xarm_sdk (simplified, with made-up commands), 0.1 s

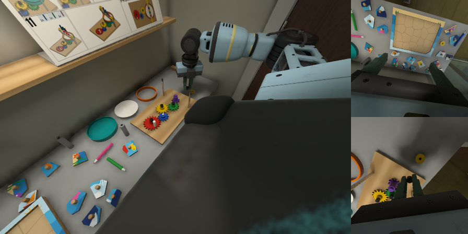R 426 -515 838, 0 0 -100, -70 -71 0, 15. L 490 249 1004, 0 0 -100, 0 100 0, 110. Base. Head -55 52. Camera 178 -62 1241, 36 -51 -78, -82 -58 0
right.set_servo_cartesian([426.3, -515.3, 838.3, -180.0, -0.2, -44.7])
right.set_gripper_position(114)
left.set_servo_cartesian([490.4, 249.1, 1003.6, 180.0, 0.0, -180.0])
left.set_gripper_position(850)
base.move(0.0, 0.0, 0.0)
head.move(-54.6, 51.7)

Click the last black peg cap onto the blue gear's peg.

right.set_servo_cartesian([441.2, -467.5, 848.8, -180.0, -0.1, -44.7])
right.set_gripper_position(0)
left.set_servo_cartesian([490.3, 249.2, 1003.5, 180.0, 0.0, -180.0])
base.move(-0.1, 0.1, 0.0)
